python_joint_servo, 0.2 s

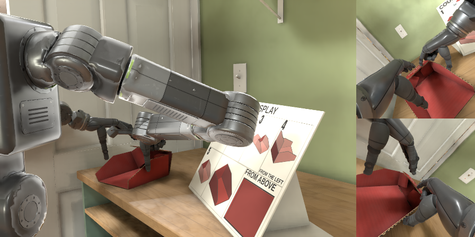R joints 43 59 -70 123 -3 -48 75, 476 -184 939, 45 11 -88, 86 22 47, 65, tips 18 -8 123, 15 101 125, 6 44 74, -10 40 66, -22 39 59. L joints 32 14 -45 106 28 -53 12, 471 -83 971, 26 -37 -89, -64 62 -45, 96, tips 15 12 123, 21 -106 124, 4 -106 125, -12 -107 122, -28 -104 102. Torso joints 357. Base. Camera -574 -578 1202, 96 27 -13, 27 -96 -3
right.servo_j([0.749, 1.036, -1.229, 2.139, -0.051, -0.842, 1.305])
right.gripper.move(0.065)
right.move_thumb(0.018, -0.008, 0.123)
right.move_index(0.015, 0.101, 0.125)
right.move_middle(0.006, 0.044, 0.074)
right.move_ring(-0.010, 0.040, 0.066)
right.move_little(-0.022, 0.039, 0.059)
left.servo_j([0.566, 0.236, -0.790, 1.857, 0.492, -0.934, 0.213])
left.gripper.move(0.096)
left.move_thumb(0.015, 0.012, 0.123)
left.move_index(0.021, -0.106, 0.124)
left.move_middle(0.004, -0.106, 0.125)
left.move_ring(-0.012, -0.107, 0.122)
left.move_little(-0.028, -0.104, 0.102)
torso.move(0.357)
base.move(0.000, 0.000, 0.000)

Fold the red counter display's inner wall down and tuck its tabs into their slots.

right.servo_j([0.751, 1.033, -1.231, 2.134, -0.045, -0.845, 1.303])
right.gripper.move(0.050)
right.move_thumb(0.019, -0.008, 0.123)
right.move_index(0.015, 0.093, 0.127)
right.move_little(-0.021, 0.039, 0.059)
